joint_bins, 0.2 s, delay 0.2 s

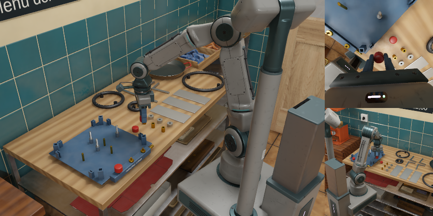R joints 15 15 41 115 -12 54 -29, 448 151 107, 0 0 -100, 88 -47 0, 29. Torso joints 456. Base. Camera -450 825 845, 64 -56 -53, -65 -76 0

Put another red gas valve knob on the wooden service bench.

122 140 120 133 117 113 136 48 128 128 128 128
